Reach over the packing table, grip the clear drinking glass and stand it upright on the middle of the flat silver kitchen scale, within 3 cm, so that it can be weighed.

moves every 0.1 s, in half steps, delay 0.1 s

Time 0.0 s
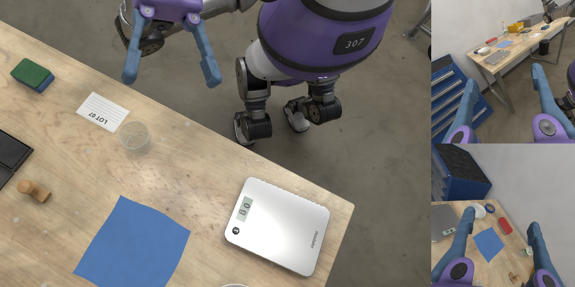C568 R488584305510526404409463480100e458644379 L648638343410518460459501591100e695694411

hold
R494510505504504498500
R483526513511510495500
R475546521517516490500
R466562530524520488500
R461576536528524486500
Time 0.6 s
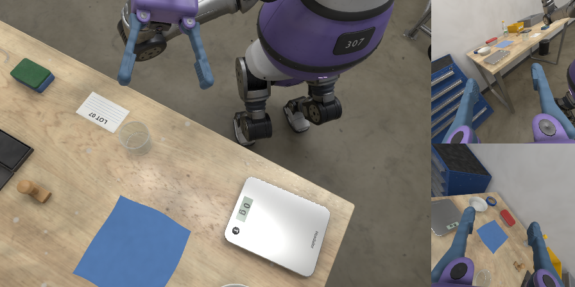C568 R484592309504534406406469485100e459647379 L648638344410518460459501591100e695694411

R459584539528524486500e508542513
R459588539528524486500e500540534
R459590539529524487500e495534548
R462590539529524487500e493532557
R463590537528524486500e493528564
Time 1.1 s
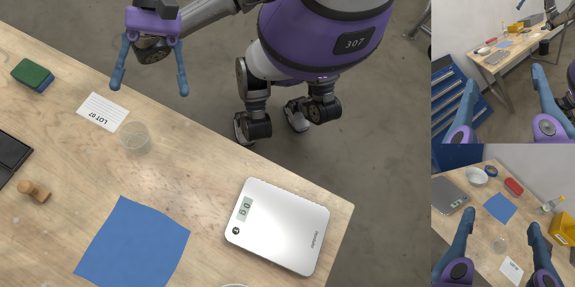C568 R473615320490557419401485501100e461658385 L648638344410518460459501591100e695694411

R464592536528524486500e494524570
R465594534527524487500e495518575
R468596531528524488500e494510580
R470596528528524486500e494498580
R473590520528524486500e491484570
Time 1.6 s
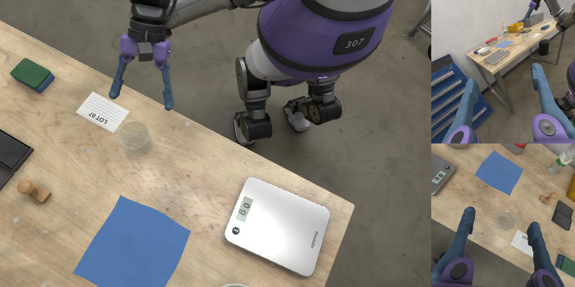C568 R464641329483578439402495521100e460664405 L648638343410518460459501591100e695694411

R476586512527522487500e489472556
R485568504523520489500e487466535
R491548499517516490500e489472515
R497526498512508494500
R498510499
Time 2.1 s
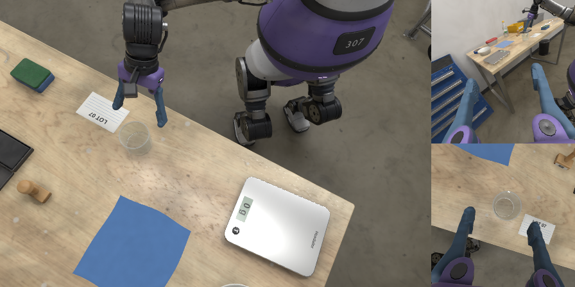C568 R459660331483590460408500538100e457658417 L648638343410518460459501591100e695694411

hold
hold
R500502497
R491514486
R480530473
R478552469500502500500
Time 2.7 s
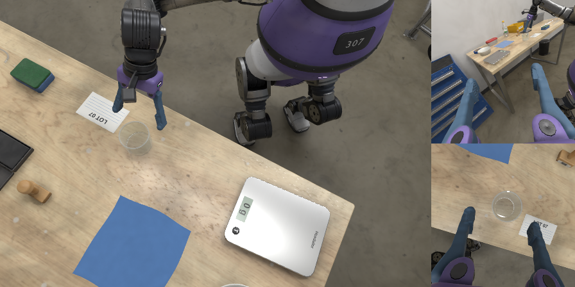C568 R458662330483591461408500539100e457657417 L648638344410518460459501591100e695694411

R482568470
R486566475
R491558481497500500500
R497542488
R498526493
